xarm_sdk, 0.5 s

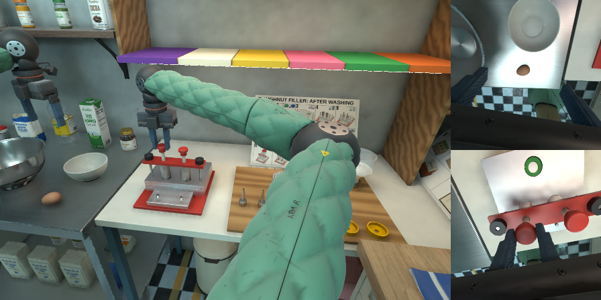R 781 127 184, 0 -1 -100, 19 -98 0, 30. L 674 458 270, 0 0 -100, 0 -100 0, 110. Base. Camera 202 -290 551, 83 28 -49, 32 -95 1
right.set_servo_cartesian([781.1, 127.1, 183.9, 179.7, 0.2, 11.1])
right.set_gripper_position(234)
left.set_servo_cartesian([673.8, 458.5, 270.1, -180.0, 0.1, 0.0])
left.set_gripper_position(850)
base.move(0.0, 0.0, 0.0)

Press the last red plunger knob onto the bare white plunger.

right.set_servo_cartesian([781.1, 125.2, 180.5, 179.8, 0.2, 11.1])
right.set_gripper_position(172)
left.set_servo_cartesian([674.0, 458.3, 270.1, -180.0, 0.1, 0.0])
